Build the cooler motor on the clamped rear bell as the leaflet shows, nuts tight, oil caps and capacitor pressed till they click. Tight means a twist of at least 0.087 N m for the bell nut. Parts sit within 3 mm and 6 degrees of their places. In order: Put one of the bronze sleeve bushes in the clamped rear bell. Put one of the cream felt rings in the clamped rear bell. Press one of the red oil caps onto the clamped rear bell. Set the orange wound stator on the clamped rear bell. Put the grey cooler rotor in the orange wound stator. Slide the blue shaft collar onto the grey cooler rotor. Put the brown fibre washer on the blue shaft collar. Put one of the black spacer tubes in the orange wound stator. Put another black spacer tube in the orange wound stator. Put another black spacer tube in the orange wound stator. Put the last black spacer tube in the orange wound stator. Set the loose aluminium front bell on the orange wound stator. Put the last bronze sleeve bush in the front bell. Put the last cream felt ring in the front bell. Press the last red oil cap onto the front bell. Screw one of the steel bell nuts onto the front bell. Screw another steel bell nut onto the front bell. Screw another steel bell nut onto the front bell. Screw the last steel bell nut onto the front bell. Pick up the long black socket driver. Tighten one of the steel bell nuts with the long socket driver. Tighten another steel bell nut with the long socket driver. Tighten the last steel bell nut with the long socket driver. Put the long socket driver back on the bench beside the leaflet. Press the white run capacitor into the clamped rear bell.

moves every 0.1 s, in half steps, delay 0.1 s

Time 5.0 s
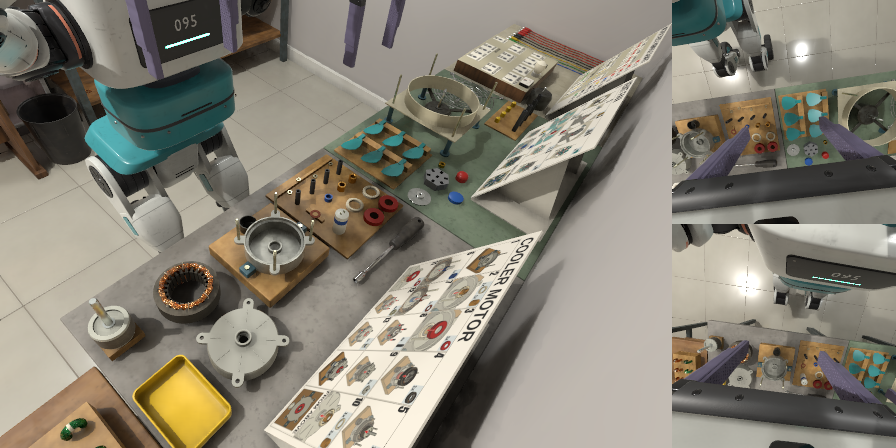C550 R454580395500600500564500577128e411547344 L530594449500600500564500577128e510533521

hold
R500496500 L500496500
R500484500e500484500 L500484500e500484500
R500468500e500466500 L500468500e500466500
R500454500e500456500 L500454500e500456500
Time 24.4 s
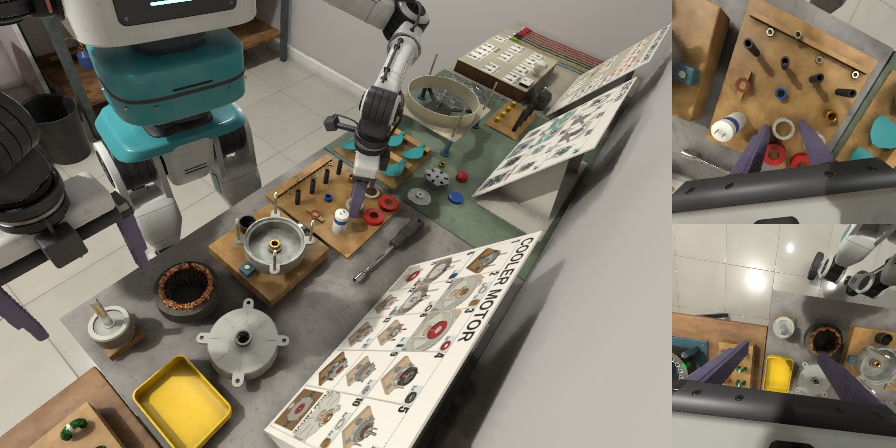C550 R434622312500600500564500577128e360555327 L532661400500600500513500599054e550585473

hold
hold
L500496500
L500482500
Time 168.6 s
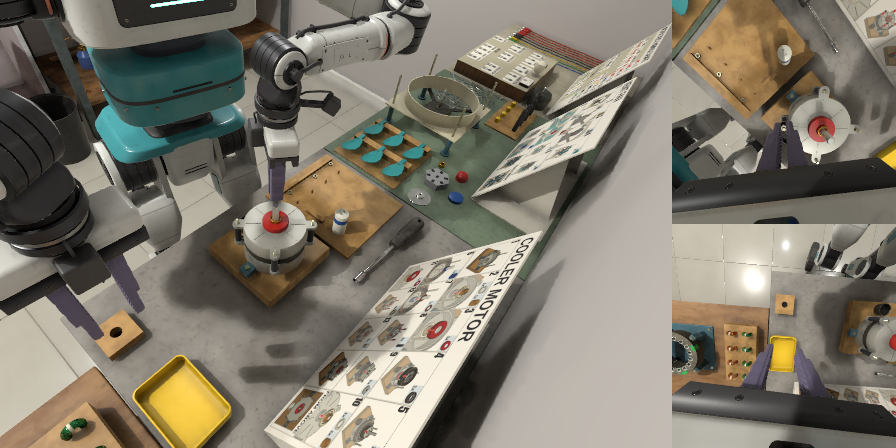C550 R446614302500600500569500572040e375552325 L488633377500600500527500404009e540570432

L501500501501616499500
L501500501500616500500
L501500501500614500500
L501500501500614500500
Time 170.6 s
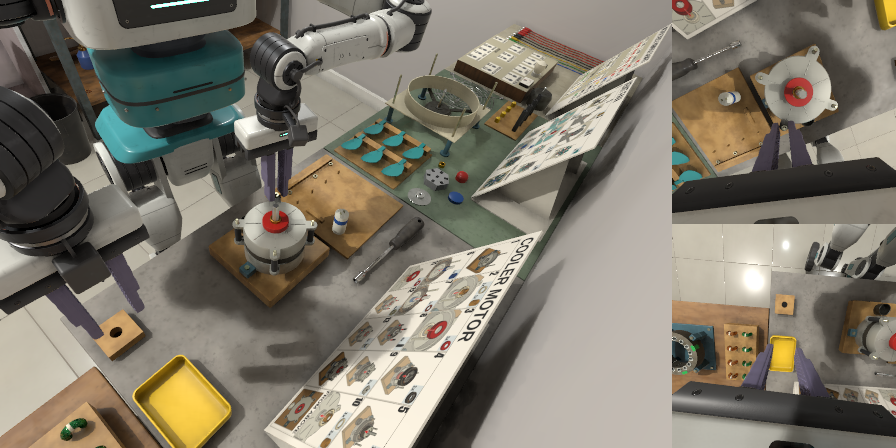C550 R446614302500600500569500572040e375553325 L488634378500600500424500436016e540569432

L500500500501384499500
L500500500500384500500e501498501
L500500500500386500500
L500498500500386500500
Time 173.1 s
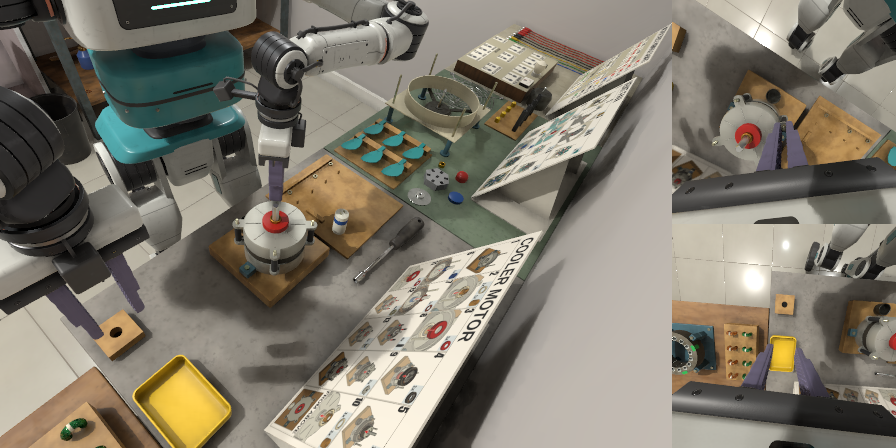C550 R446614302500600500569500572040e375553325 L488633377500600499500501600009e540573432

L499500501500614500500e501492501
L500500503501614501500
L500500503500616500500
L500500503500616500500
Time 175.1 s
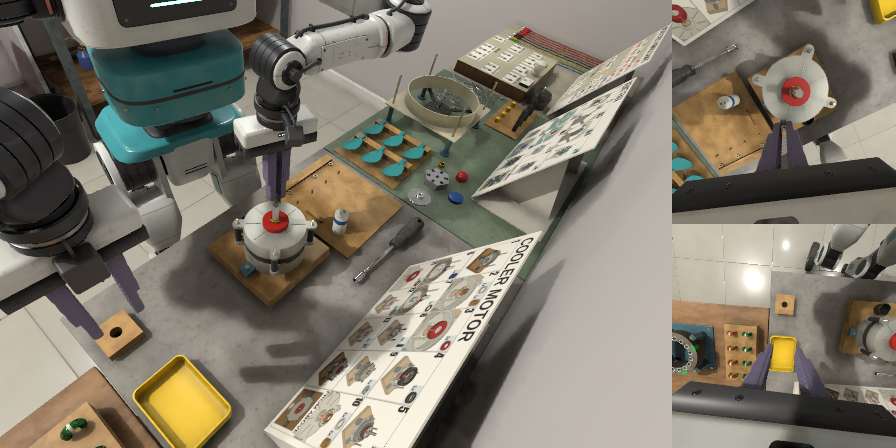C550 R446614302500600500569500572040e375552325 L488634377500600500409500459009e540568432

L501500501500614500500
L500500500500608500515
L500500500500566500507
L500500500500522500500
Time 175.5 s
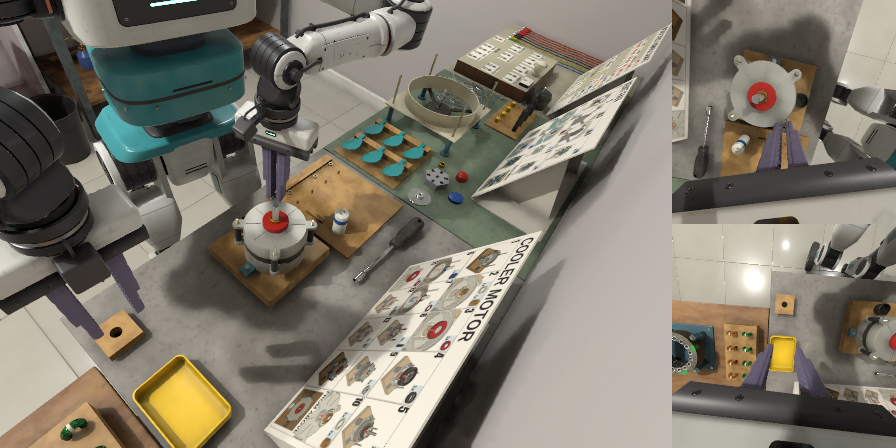C550 R446614302500600500569500572040e375552325 L488634377500600500406500533009e540568432

hold
hold
hold
L500500500500492500500
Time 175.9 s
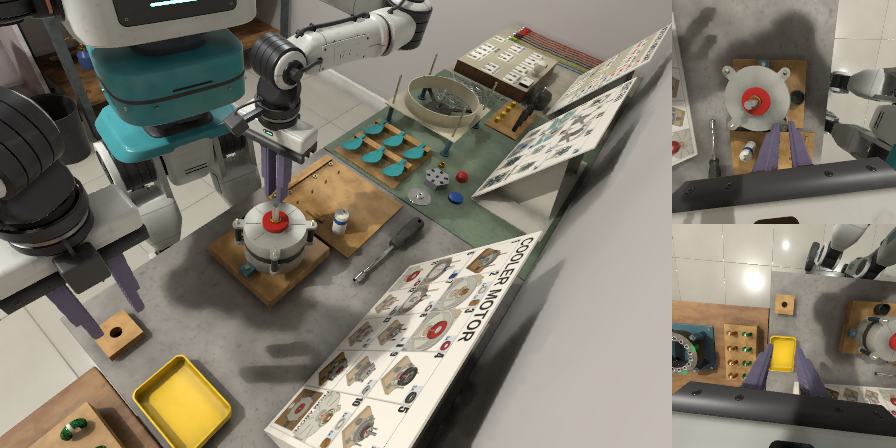C550 R446614302500600500569500572040e375552325 L488634378500600500414500550016e540568432

L500500500500452500500
L500500500500408500500e500496497
Re503504500 L500500500501390499500
L500500500501386499500
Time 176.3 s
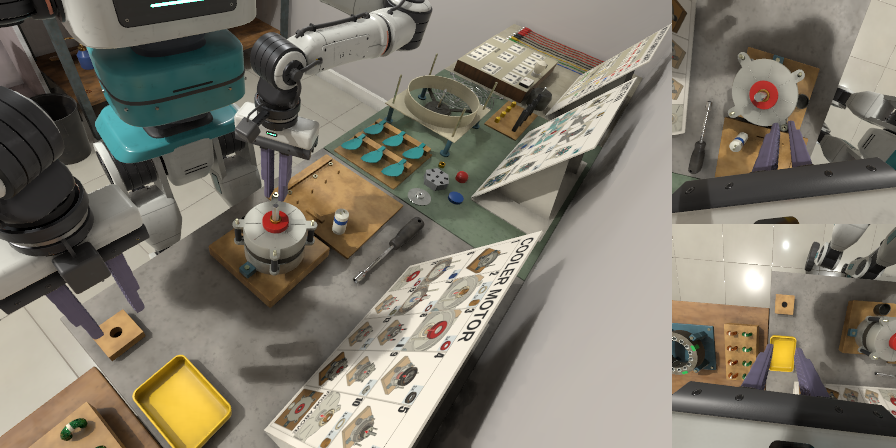C550 R446614302500600500569500572040e375553325 L488634378500600500401500517016e540567432

L500498500500384500500
L500502503500386500500
L501500499500386500500
L500500500500384500500
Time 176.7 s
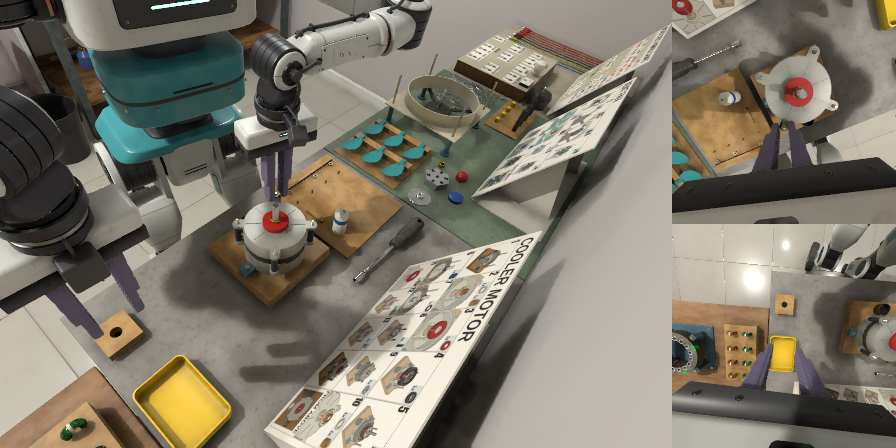C550 R446614302500600500569500572040e375553325 L488634378500600500423501436016e540568432

L500500500500384500500
L500500500500386500500
L500500500501386499500e500502500
L500500500501386499500
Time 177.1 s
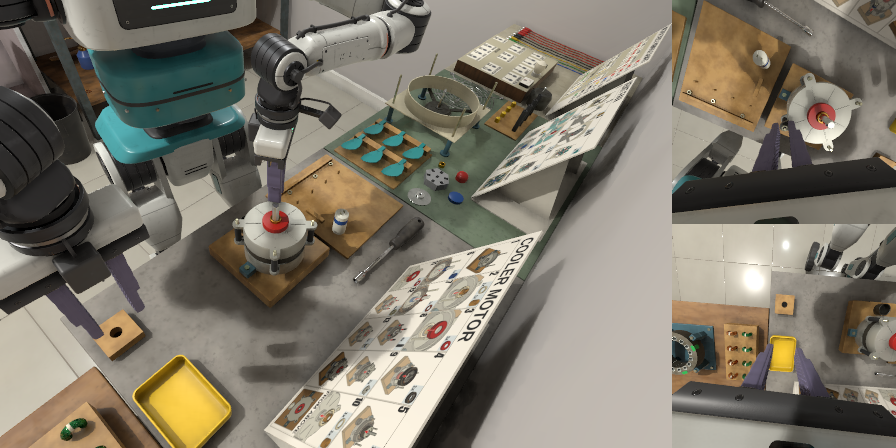C550 R446614302500600500569500572040e375553325 L488634378500600500500500400016e540569432

L500500500500386500500
L500500500500384500500e500500500
L500500500500384500500
L499500499500386500500
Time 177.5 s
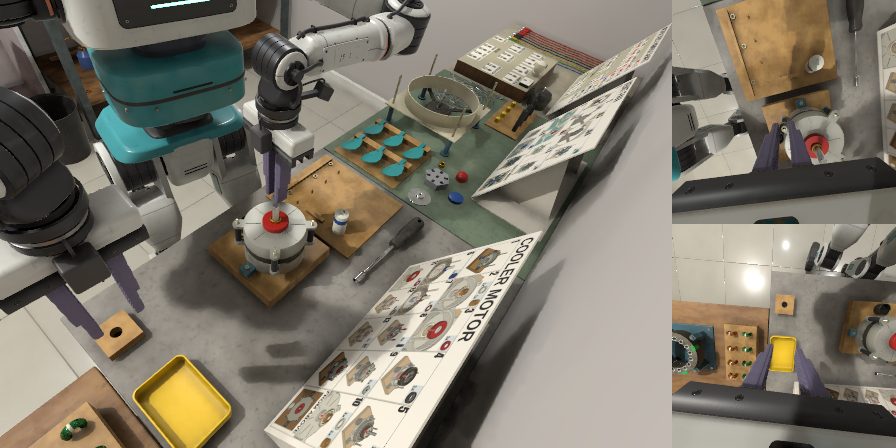C550 R446614302500600500569500572040e375553325 L488634378500600500569500428016e540570432

L500500500500386500500
L500500500501386501500e499500499
L500500500501386501500
L500500500500384500500
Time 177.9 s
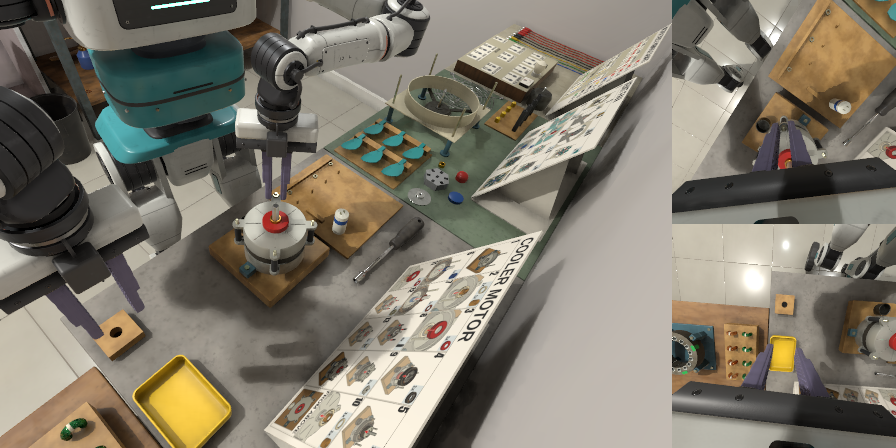C550 R446614302500600500569500572040e375553325 L488634378499600500598501517016e540571432

L499500501500384500500
L500500500500386500500
L500500500500386500500
L500500500500392500484e500502500
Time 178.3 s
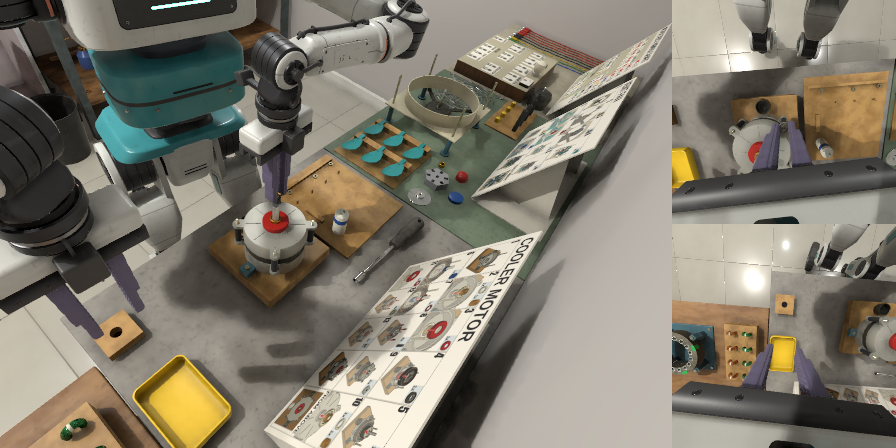C550 R446614302500600500569500572040e375553325 L488634378500600500550501587016e540572432

L500500500500434500500
L500500500500478500500
hold
hold
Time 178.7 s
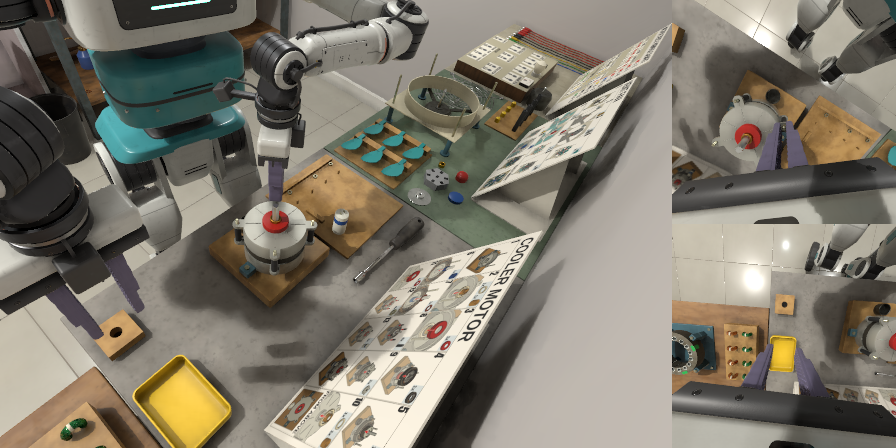C550 R446614302500600500569500572040e375553325 L488634377500600499501501600009e540573432

hold
L499500501500548500500
L499502501500596500500
L499502501500614500500
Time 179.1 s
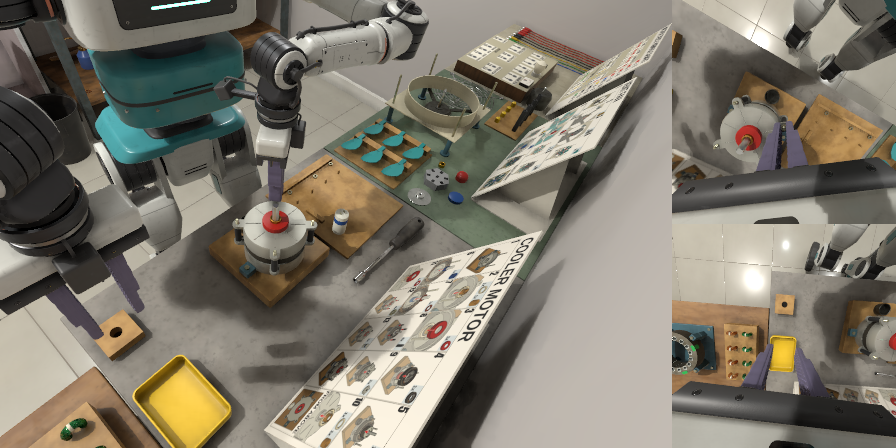C550 R446614302500600500569500572040e375553325 L488634377500600499515501599009e540573432

L500500503500616500500e501492501
L500500503501616499500
L500500503501616499500
L500502503503616500500
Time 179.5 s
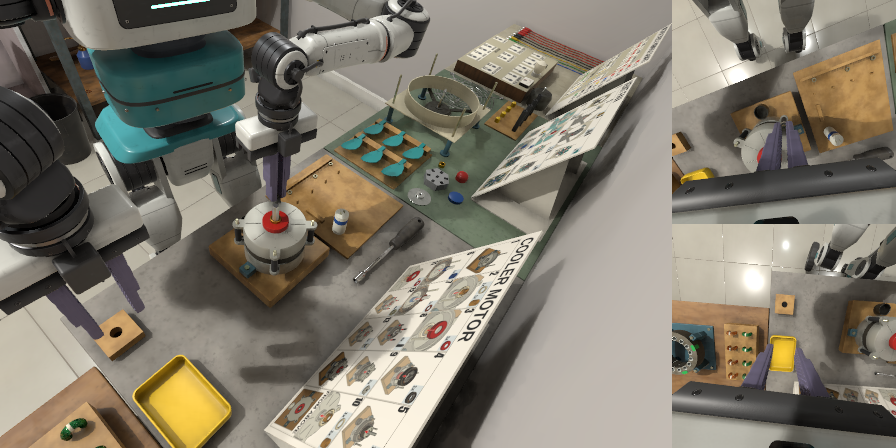C550 R446614302500600500569500572040e375552325 L488634377500600499585501553009e540571432

L500502503503616500500e499488496
L500500503500616500500
L500500503500614500500
L500500503500614500500
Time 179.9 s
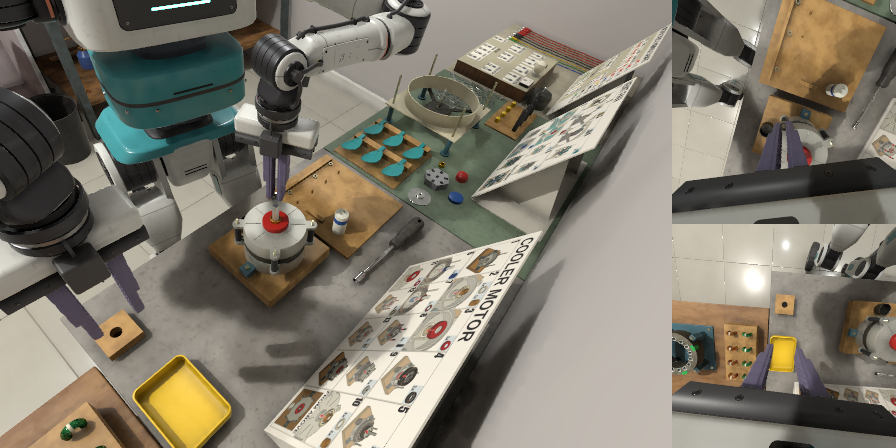C550 R446614302500600500569500572040e375553325 L488634377499600500595501468009e540570432

L500500503501616499500
L500502503501616499500e500494500
L501502501500616500500
L501502501500614500500
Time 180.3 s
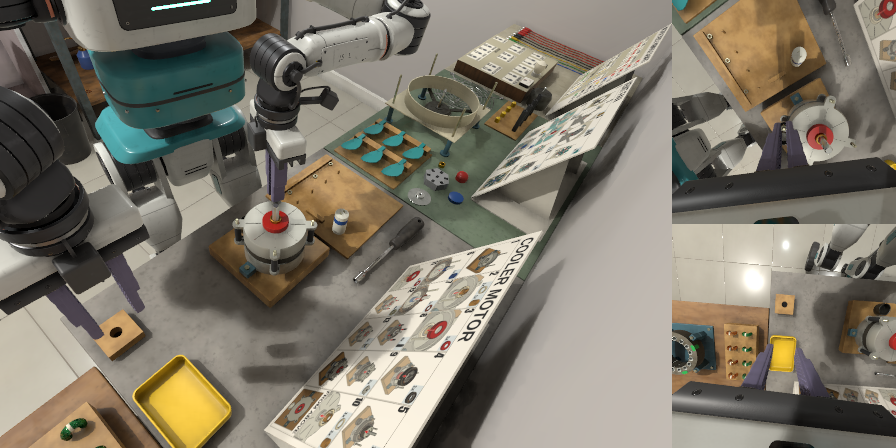C550 R446614302500600500569500572040e375552325 L488634377500600500537500407009e539569432

L501502501500614500500
L501502501501616499500
L501500501501616499500e500488497
L501500501500614500500
